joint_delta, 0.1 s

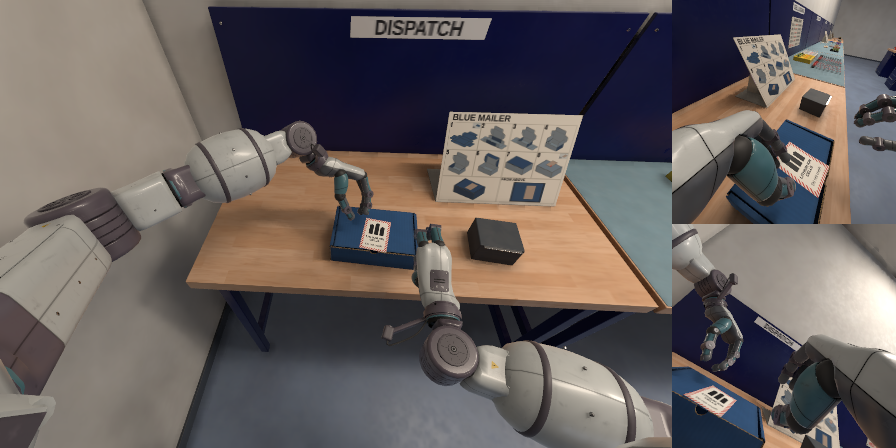R joints 20 56 -65 136 -59 -76 93, 494 -178 163, 82 -7 -57, 57 -5 82, 37, tips 21 30 153, 30 87 155, 5 87 154. L joints 68 33 -72 85 101 -61 1, 635 -28 138, -53 -27 -81, -60 79 13, 25, tips 21 -35 153, 30 -81 155, 6 -81 154. Torso joints 569. Base. Camera 104 4 695, 65 3 -76, 5 -100 0

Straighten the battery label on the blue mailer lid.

R500500500500500500500501t500500500i500500500m500500500 L500506505509490490413501t500500500i500500500m500500500 B500500500
